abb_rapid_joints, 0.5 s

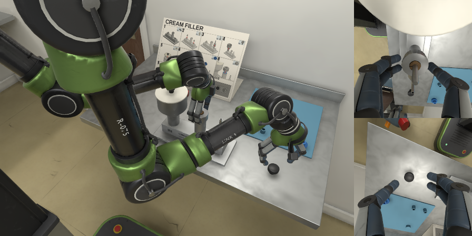R joints 36 -4 108 -20 -69 -149, 399 -495 124, 0 0 -100, -41 91 0, 58, tips 0 -38 146, 12 37 146, -12 37 146. L joints -56 23 79 -30 -78 -128, 444 -218 161, -2 1 -100, 100 -7 -2, 53, tips 0 38 145, 12 -33 146, -12 -31 146. Torso joints 816. Base. Camera -115 -448 754, 61 35 -71, 47 -88 -4
T_ROB_R: MoveAbsJ [36.0,-3.6,107.8,-19.9,-69.2,-148.9], vmax, fine, tool0;
T_ROB_R: g_MoveTo 58.2;
T_ROB_R: Set_thumb [0.0,-38.4,145.7];
T_ROB_R: Set_index [11.5,36.8,146.4];
T_ROB_R: Set_middle [-11.5,37.0,146.2];
T_ROB_L: MoveAbsJ [-55.8,23.4,79.2,-30.5,-78.2,-128.4], vmax, fine, tool0;
T_ROB_L: g_MoveTo 53.0;
T_ROB_L: Set_thumb [0.0,38.1,144.7];
T_ROB_L: Set_index [11.5,-33.0,146.5];
T_ROB_L: Set_middle [-11.5,-31.1,146.0];
Set_torso [816.0];
Set_base [0.0,0.0,0.0];

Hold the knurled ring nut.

T_ROB_R: MoveAbsJ [36.1,-3.5,107.7,-19.9,-69.1,-148.9], vmax, fine, tool0;
T_ROB_R: g_MoveTo 58.4;
T_ROB_R: Set_thumb [0.0,-38.4,145.8];
T_ROB_R: Set_index [11.5,37.1,146.4];
T_ROB_R: Set_middle [-11.5,36.7,146.2];
T_ROB_L: MoveAbsJ [-52.3,19.6,84.9,-12.5,-66.2,-160.8], vmax, fine, tool0;
T_ROB_L: g_MoveTo 54.1;
T_ROB_L: Set_thumb [0.0,36.3,144.6];
T_ROB_L: Set_index [11.5,-35.0,146.5];
T_ROB_L: Set_middle [-11.5,-35.1,146.0];
Set_base [0.2,0.0,0.0];
